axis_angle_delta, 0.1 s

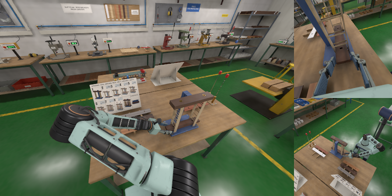R 366 -190 53, 0 -81 -58, -100 0 0, 60. Base. Head -20 39. Camera 1 106 717, 73 -26 -63, -33 -94 0

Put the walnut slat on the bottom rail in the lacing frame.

position: 0.2 3.7 1.3; rotation: 0.48 0.54 -0.70 0.1
base: 0.0 0.0 0.0
